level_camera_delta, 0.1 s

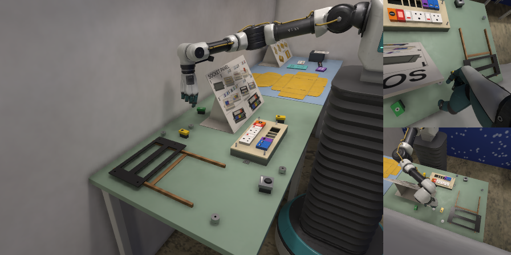R -17 452 1082, -9 88 47, 14 48 -87, 31, tips 15 15 124, 15 78 125, 6 44 74, -10 40 66, -22 39 60. Base. Camera 599, -2 48 87, 100 4 0

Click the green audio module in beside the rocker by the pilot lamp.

R492500521493489501499t500500500i500500500m500500500r500500500l500500500 B500500500
